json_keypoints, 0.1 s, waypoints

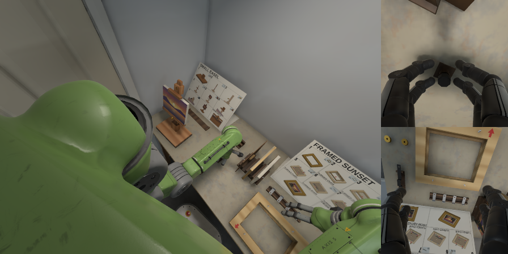R 375 -264 210, 0 0 -100, 0 100 0, 126, tips 18 -74 147, 18 74 147, -18 74 147, -18 -74 147. L 464 135 39, 1 0 -100, -98 -22 -1, 34, tips 19 25 147, 18 -25 147, -18 -25 147, -18 25 147. Base. Head 42 55. Camera 86 47 852, 42 38 -82, 66 -75 0
{"right": {"points": [375.4, -264.1, 329.6, 375.2, -337.1, 209.6, 375.3, -191.0, 209.7], "thumb": [18.4, -73.8, 146.7], "index": [18.4, 73.6, 146.7], "middle": [-18.4, 73.6, 146.7], "ring": [-18.4, -73.6, 146.7]}, "left": {"points": [462.8, 134.8, 158.9, 437.3, 128.8, 38.7, 489.9, 140.6, 39.1], "thumb": [18.7, 25.2, 146.6], "index": [18.4, -24.7, 146.7], "middle": [-18.4, -24.9, 146.8], "ring": [-18.4, 24.7, 146.8]}, "base": [0.0, 0.0, 0.000], "head": [0.726, 0.965]}

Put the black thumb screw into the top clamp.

{"right": {"points": [375.8, -263.7, 329.6, 375.8, -336.7, 209.6, 375.8, -190.6, 209.6]}, "left": {"points": [463.6, 135.2, 157.3, 439.1, 129.3, 37.5, 487.1, 139.7, 37.2], "thumb": [18.7, 21.7, 146.6], "index": [18.4, -21.2, 146.7], "middle": [-18.4, -21.4, 146.8], "ring": [-18.4, 21.2, 146.8]}, "base": [0.1, 0.4, 0.000], "head": [0.715, 0.966]}
